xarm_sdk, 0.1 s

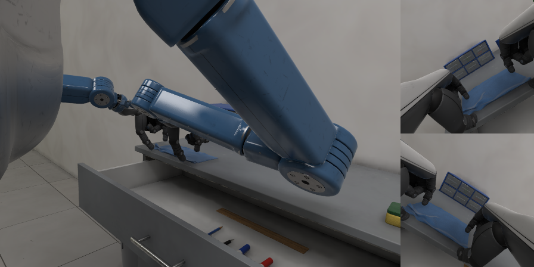R 652 -338 196, 31 -17 -94, 67 -67 34, 28, tips 21 32 177, 22 101 179, 9 62 105, -14 58 90, -31 56 81. L 784 -212 196, 18 -32 -93, -66 66 -35, 28, tips 21 -32 176, 22 -101 178, 9 -62 105, -14 -57 94, -30 -55 85. Camera -266 -347 449, 98 -3 -20, -1 -100 5
right.set_servo_cartesian([651.8, -337.8, 196.5, 160.3, -5.4, 46.9])
right.set_gripper_position(175)
right.move_thumb(21.5, 32.0, 176.6)
right.move_index(21.6, 101.1, 178.6)
right.move_middle(9.2, 61.6, 105.1)
right.move_ring(-13.9, 58.0, 90.1)
right.move_little(-30.9, 56.0, 81.1)
left.set_servo_cartesian([784.2, -212.2, 195.6, -159.4, -5.4, -136.9])
left.set_gripper_position(174)
left.move_thumb(21.4, -32.1, 176.1)
left.move_index(21.7, -100.9, 177.8)
left.move_middle(9.3, -61.8, 104.7)
left.move_ring(-13.9, -56.9, 93.7)
left.move_little(-30.0, -55.3, 84.6)

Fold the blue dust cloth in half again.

right.set_servo_cartesian([646.2, -332.5, 206.3, 160.3, -5.3, 47.1])
right.set_gripper_position(171)
right.move_thumb(21.4, 32.1, 176.7)
right.move_index(21.5, 100.2, 178.4)
right.move_middle(9.1, 61.7, 105.5)
right.move_ring(-13.9, 58.1, 93.0)
right.move_little(-29.9, 56.0, 83.1)
left.set_servo_cartesian([777.9, -206.1, 204.7, -159.4, -5.4, -136.7])
left.set_gripper_position(170)
left.move_thumb(21.6, -32.4, 176.2)
left.move_index(21.6, -100.5, 177.8)
left.move_middle(9.2, -62.1, 104.9)
left.move_ring(-14.0, -57.5, 93.1)
left.move_little(-29.5, -55.4, 84.7)
